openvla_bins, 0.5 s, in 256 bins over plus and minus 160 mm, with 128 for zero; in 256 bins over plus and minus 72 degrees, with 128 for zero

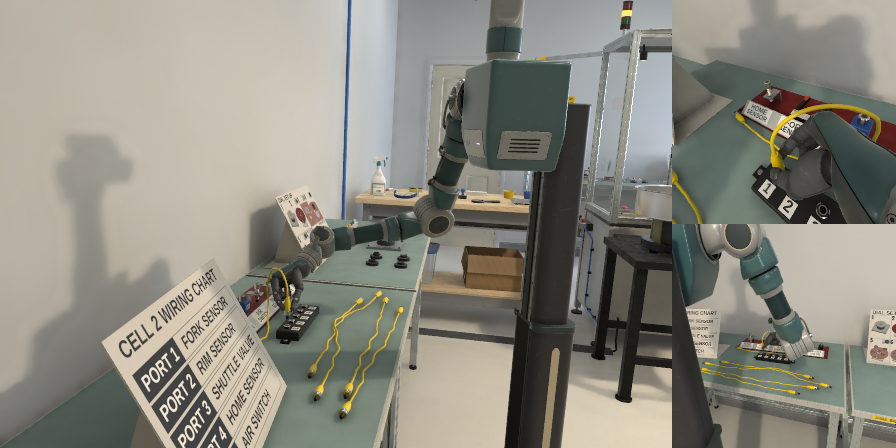R -124 207 1369, 8 84 -53, -99 1 -13, 3, tips 16 33 124, 18 58 125, 7 46 62, -10 43 55, -23 42 51. Base. Camera 535, 3 -98 -18

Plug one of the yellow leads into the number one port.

129 139 123 129 128 128 0 128 128 128 128 128 128 128 127 128 128 128 128 128 128 128 128 128 128
